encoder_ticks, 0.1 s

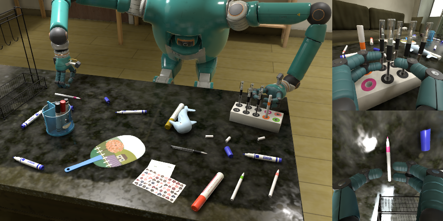R joints -31 104 58 106 97 -70 26, 463 -476 515, 0 1 -100, 100 -9 0, 18, tips 0 -18 129, 12 17 131, -12 17 131. L joints 94 110 -125 117 69 73 83, 457 362 547, 81 -59 0, -59 -81 0, 22, tips 0 20 129, 12 -19 131, -12 -19 131. Torso joints 105. Base. Camera 1643 236 1277, -80 -18 -57, -22 98 0
1699,3227,2709,3250,3151,1249,2348,18,0,-18,129,12,17,131,-12,17,131,3117,3303,622,3382,2839,2884,2991,22,0,20,129,12,-19,131,-12,-19,131,105,0,0,2048

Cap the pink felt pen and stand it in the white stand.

1700,3227,2709,3250,3151,1249,2348,18,0,-18,129,12,17,131,-12,17,131,3114,3308,621,3381,2833,2888,2994,22,0,20,129,12,-19,130,-12,-19,130,105,0,0,2048
